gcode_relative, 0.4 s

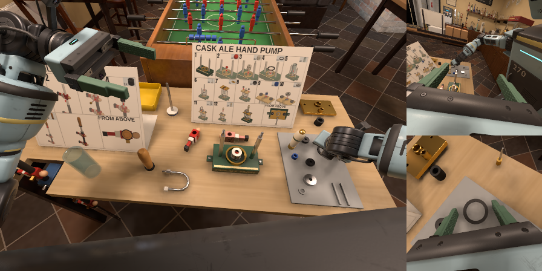R 474 -497 18, 37 -44 -82, -77 -64 0, 77. L 469 84 387, -31 -94 -15, -95 31 2, 110. Base. Camera 175 -7 581, 58 -6 -81, -10 -100 0

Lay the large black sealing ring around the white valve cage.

T1 G91 G1 X-0.2 Y-0.5 Z0.3 A0.0 B0.0 C0.0 S64.5
